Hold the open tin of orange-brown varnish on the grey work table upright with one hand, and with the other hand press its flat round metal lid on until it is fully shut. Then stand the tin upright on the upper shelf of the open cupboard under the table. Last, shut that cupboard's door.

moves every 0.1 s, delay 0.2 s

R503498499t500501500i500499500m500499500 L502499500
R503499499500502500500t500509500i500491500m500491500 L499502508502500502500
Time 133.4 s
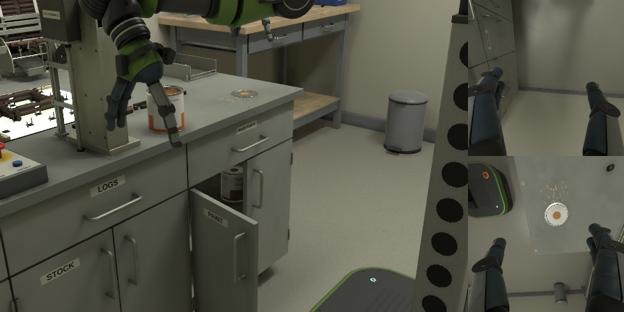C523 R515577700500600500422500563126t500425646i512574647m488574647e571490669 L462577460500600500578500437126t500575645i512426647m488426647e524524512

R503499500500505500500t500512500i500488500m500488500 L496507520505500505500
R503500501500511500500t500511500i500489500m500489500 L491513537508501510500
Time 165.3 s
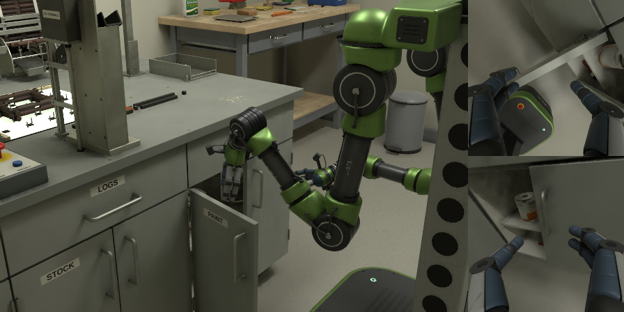C523 R549698664411534530532501595071t500455645i512544647m488544647e664667603 L492668589479598498484499599082t500547645i512447647m488450647e563672544

L486540477500495497500t500495500i500505500m500505500
L499541494t500495500i500505500m500505500
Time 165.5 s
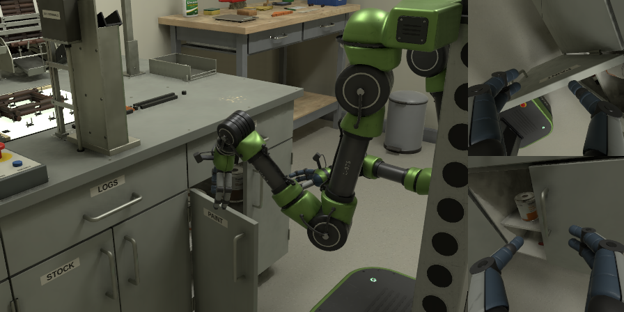C523 R549698664411534530532501595071t500455645i512544647m488544647e664667603 L486670579484599497477500597075t500544645i512450647m488452646e560671543

L510535506t500495500i500505500m500505500
L518521515t500495500i500505500m500505500
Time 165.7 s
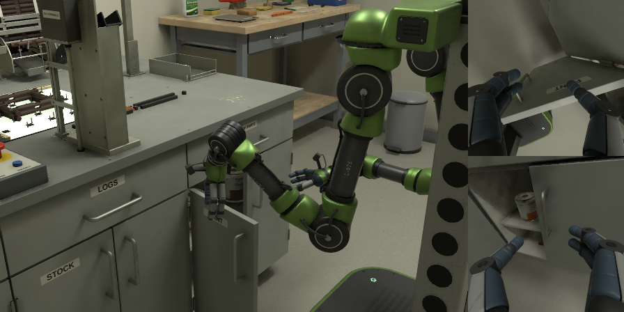C523 R549698664411534530532501595071t500455645i512544647m488544647e664667603 L483676574487599496473500596070t500541645i512453647m488455646e561672542

L523511519t500495500i500505500m500505500
L525503522500503501500t500495500i500505500m500505500
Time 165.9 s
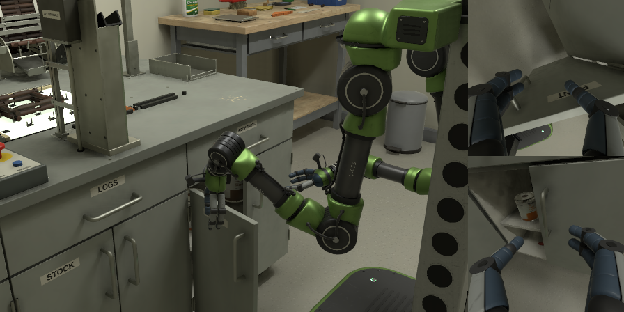C523 R549698664411534530532501595071t500455645i512544647m488544647e664667603 L484682575488599496473500596064t500538645i512456647m488458646e566672541

L528501525500507501500t500495500i500505500m500505500
L528499527500511502500t500495500i500505500m500505500
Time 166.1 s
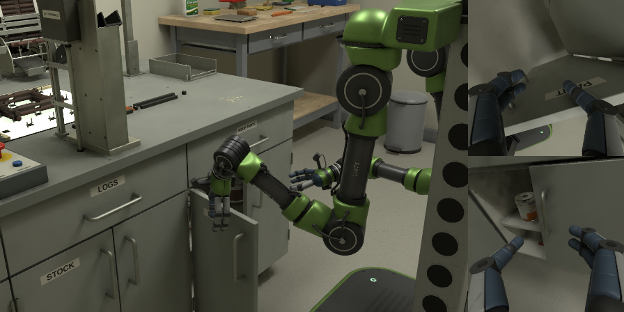C523 R549698664411534530532500595071t500455645i512544647m488544647e664667603 L487685578487599496472500596058t500535645i512459647m488461646e570672540

L529500529500513503500t500495500i500505500m500505500
L527500531500516506500t500496500i500505500m500505500
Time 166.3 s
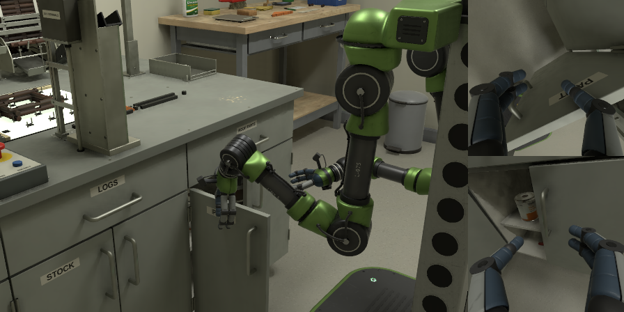C523 R549698664411534530532501595071t500455645i512544647m488544647e664667603 L492685582486599496475500597053t500532645i512461647m488463646e573672539

L525500533500518510500t500496500i500505500m500505500
L522500534500520513500t500496500i500505500m500505500
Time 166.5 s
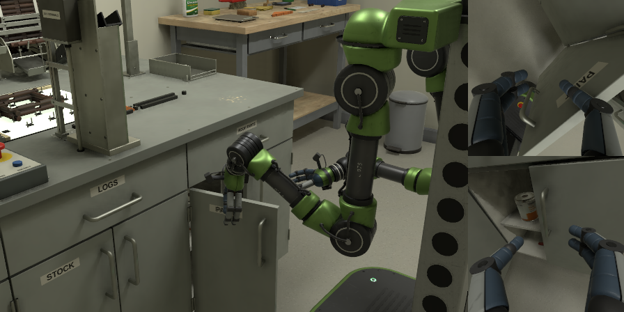C523 R549698664411534530532501595071t500455645i512544647m488544647e664667603 L496685587485599497482500598047t500529645i512464647m488466647e575672538

L520499536501521515500t500496500i500505500m500505500
L517500537502521516500t500496500i500505500m500505500
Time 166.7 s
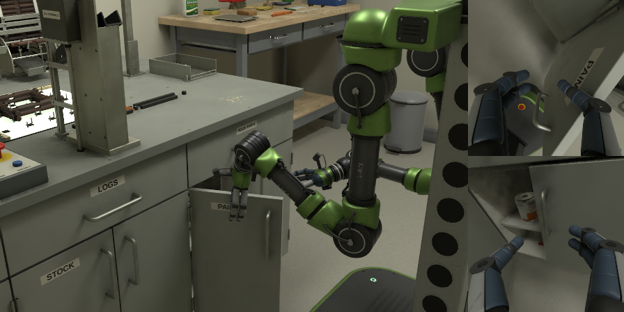C523 R549698664411534530532501595071t500455645i512544647m488544647e664667603 L500685592480598498492500600042t500527645i512467647m488469647e577672536

L514500538503521516500t500496500i500505500m500505500
L510501538505521518500t500496500i500505500m500505500
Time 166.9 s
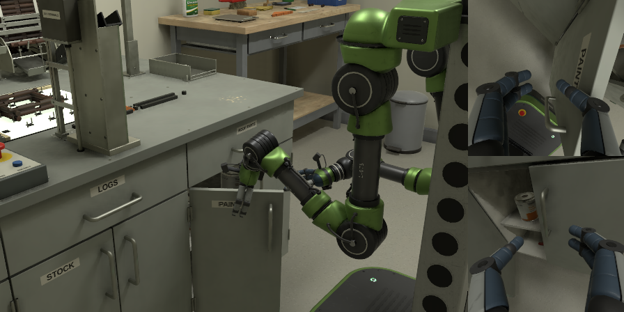C523 R549698664411534530532501595071t500455645i512544647m488544647e664667603 L504685598471596501504500600037t500524645i512469647m488472647e579672534

L506501539507522520500t500496500i500505500m500505500
L502501539509522522500t500496500i500505500m500505500
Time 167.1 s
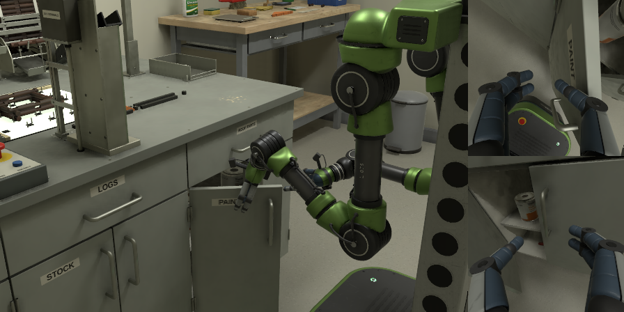C523 R549698664411534530532501595071t500455645i512544647m488544647e664667603 L506685605463593506517500599031t500522645i512472647m488475647e581672532

L500501538510522523500t500496500i500505500m500505500
L496502538512521523500t500496500i500505500m500505500
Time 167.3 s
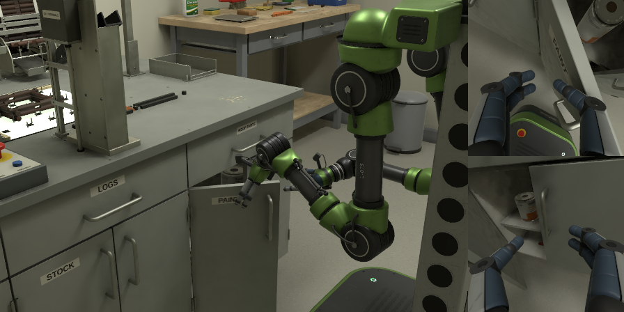C523 R549698664411534530532501595071t500455645i512544647m488544647e664667603 L507685612454588514529500596026t500519645i512475647m488477647e582672530

L492502537514520523500t500496500i500505500m500505500
L488502535515518522500t500496501i500505500m500505500
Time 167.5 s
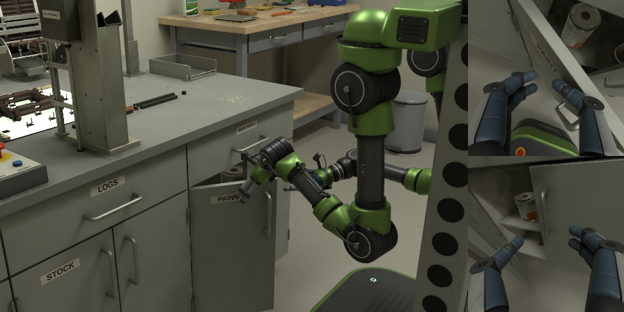C523 R549698664411534530532501595071t500455645i512544647m488544647e664667603 L507685619445580525541500591021t500517645i512478647m488480647e583671528

L485502532514514520500t500496501i500505500m500505500
L484502529512509517500t500496500i500505500m500505500
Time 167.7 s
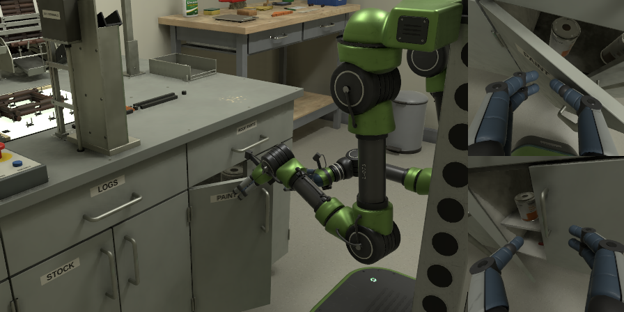C523 R549698664411534530532501595071t500455645i512544647m488544647e664667603 L505686625439570537552500586015t500514645i512481647m488483647e584671527

L482501527511505514500t500495500i500505500m500505500
L483501524509502511500t500494500i500505500m500505500
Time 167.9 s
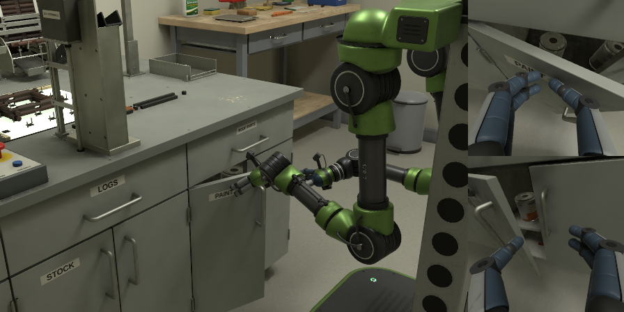C523 R549698664411534530532501595071t500455645i512544647m488544647e664667603 L503686631435559549560499580010t500512646i512483647m488486647e584671527

L485500520507501509500i500505500m500505500
L487500515505500507500i500505500m500505500
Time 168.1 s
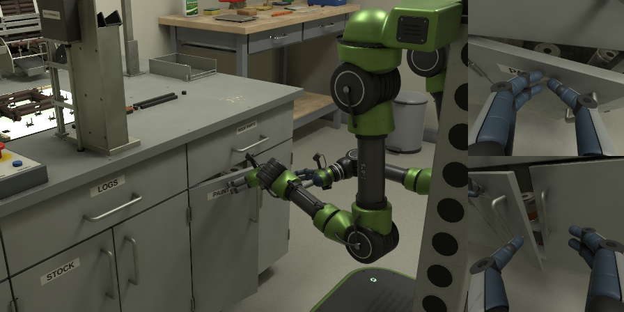C523 R549698664411534530532501595071t500455645i512544647m488544647e664667603 L500686636432550554563500578005t500510645i512486647m488488647e583671528

L489500512504500505500i500505500m500505500
L492500508i500505500
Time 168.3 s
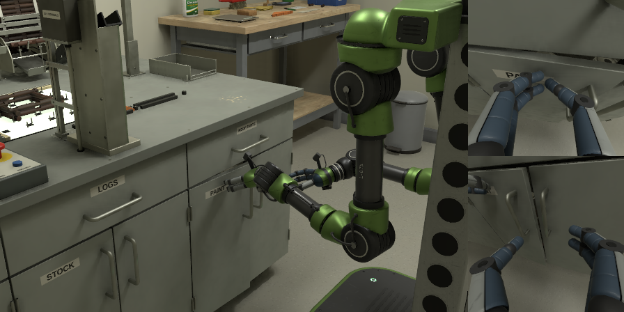C523 R549698664411534530532501595071t500455645i512544647m488544647e664667603 L497686640430543557563500578000t500506646i512489647m488491647e581672530

Lt500493496i500505498m500506497
Lt500481489i500514494m500515492
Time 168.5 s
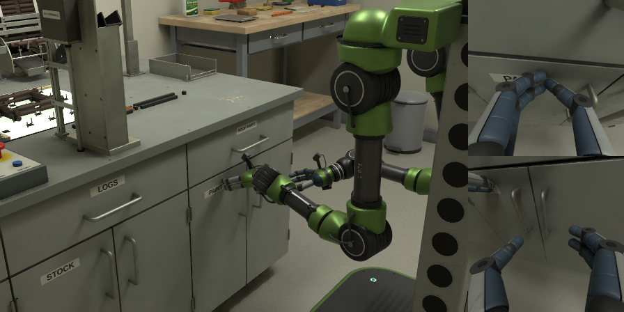C523 R549698664411534530532501595071t500455645i512544647m488544647e664667603 L495686642429540558563500578000t500505646i512492646m488494647e580672531

L496498506t500471479i500522488m500523486
R500500500 Lt500472479i500522488m500523485
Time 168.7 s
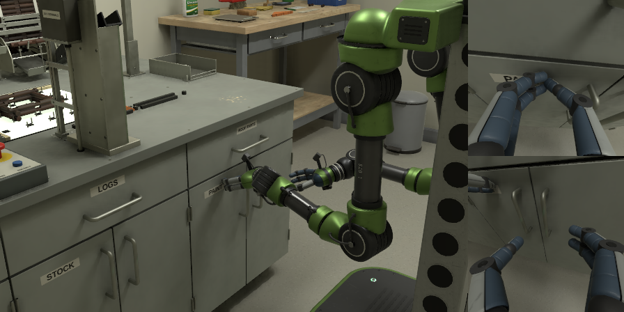C523 R549697663411534530532500595071t500455645i512544647m488544647e664667603 L495686642428538558563500578000t500505646i512493645m488495647e580672531

R500500500 Lt500475481i500520490m500522487
L500499502t500480485i500517492m500518489
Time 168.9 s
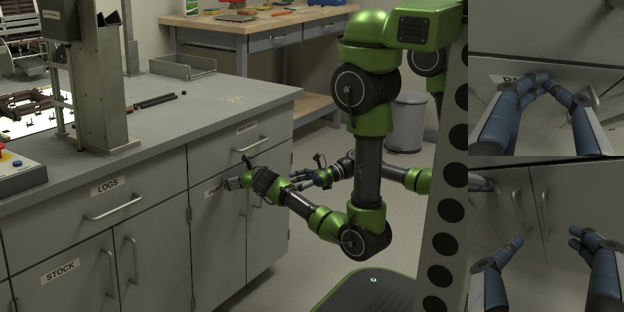C523 R549698664411534530532500595071t500455645i512544647m488544647e664667603 L494686642428538558563500578000t500500643i512496643m488497645e580672532

R500500500 L508498494t500499498i500498501m500499499
L519498486t500534507i500473507m500475505
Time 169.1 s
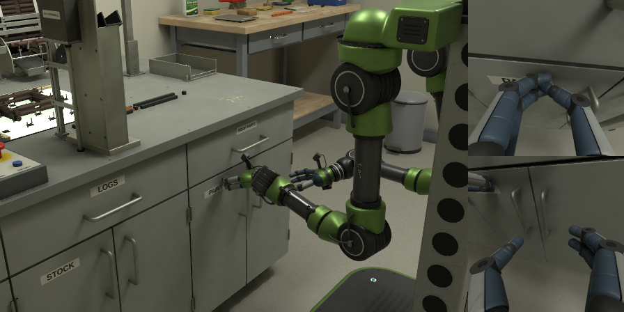C523 R549698664411534530532500595071t500455645i512544647m488544647e664667603 L494686643428538558563500578000t500496640i512500641m488501643e579672532

L532497474500500500500t500556506i500449505m500449504
L540497468
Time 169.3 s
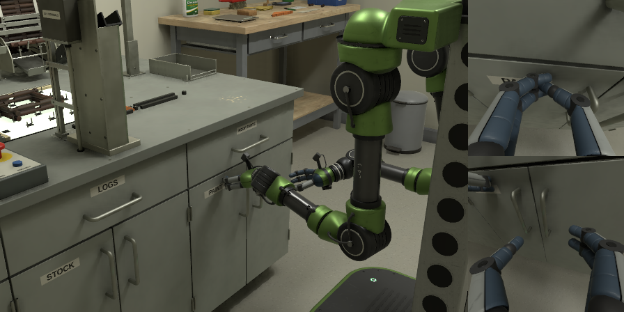C523 R549698664411534530532501595071t500455645i512544647m488544647e664667603 L495686643428538558563500578000t500496640i512500642m488501643e580672532

L537496469t500535500i500466500m500464500
L528497477m500484498
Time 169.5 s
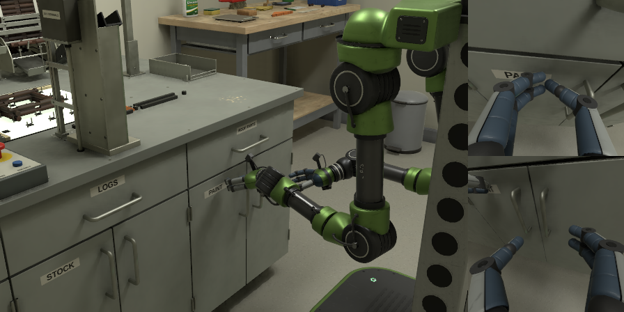C523 R549698664411534530532501595071t500455645i512544647m488544647e664667603 L499686639428538558563500578020t500519646i512481647m488483647e583671527

L516498486t500505499i500494499
hold
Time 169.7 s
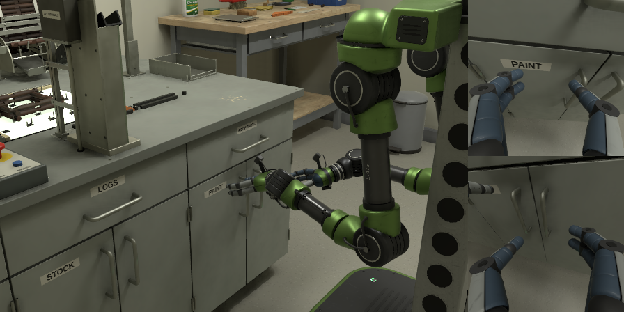C523 R549698664411534530532501595071t500455645i512544647m488544647e664667603 L506685634428538558563500578078t500549647i512453648m488454648e588669520

hold
hold
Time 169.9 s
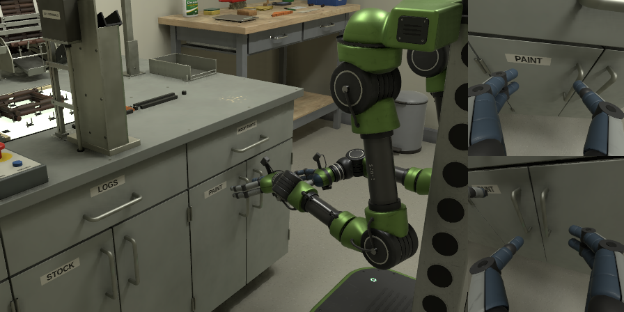C523 R549698664411534530532501595071t500455645i512544647m488544647e664667603 L510685631428538558563500578088t500553646i512448647m488448647e591668516

hold
hold
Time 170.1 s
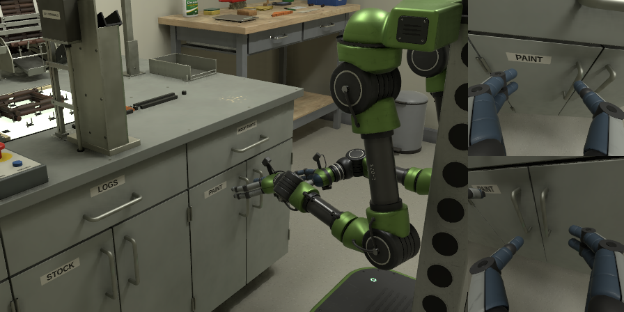C523 R549698664411534530532501595071t500455645i512544647m488544647e664667603 L510685630428538558563500578090t500554646i512447647m488447647e591668516

hold
hold
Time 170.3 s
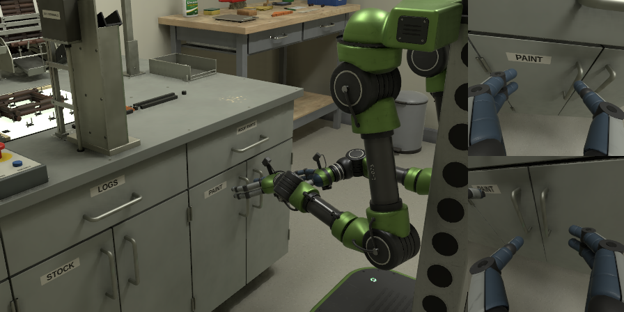C523 R549698664411534530532501595071t500455645i512544647m488544647e664667603 L510685630428538558563500578090t500554646i512447647m488447647e591668516

hold
hold
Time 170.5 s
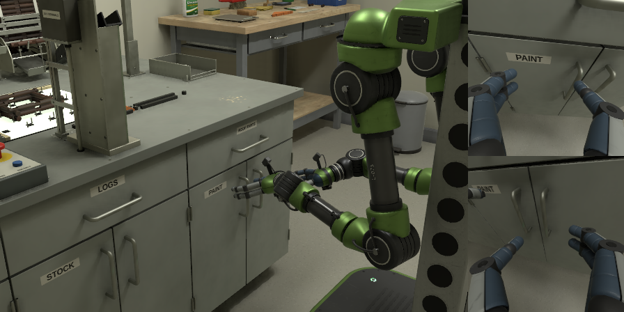C523 R549698664411534530532501595071t500455645i512544647m488544647e664667603 L510685630428538558563500578090t500554646i512447647m488447647e591668516

hold
hold
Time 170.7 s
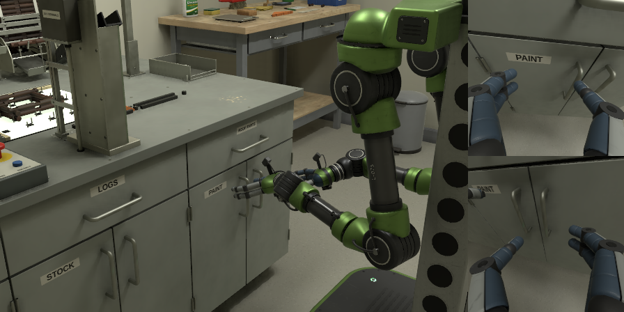C523 R549698664411534530532501595071t500455645i512544647m488544647e664667603 L510685630428538558563500578090t500554646i512447647m488447647e591668516

done
